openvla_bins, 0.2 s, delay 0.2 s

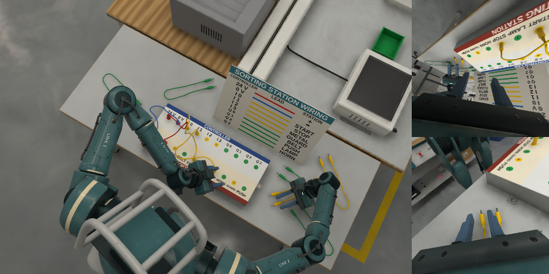R 297 256 1457, -72 44 54, -35 -90 26, 31. L 41 144 1339, 61 5 79, -27 -92 27, 50. Base. Camera 1511, 1 -28 -96

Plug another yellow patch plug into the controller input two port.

127 129 133 128 128 128 71 128 128 128 128 128 128 115 128 128 128
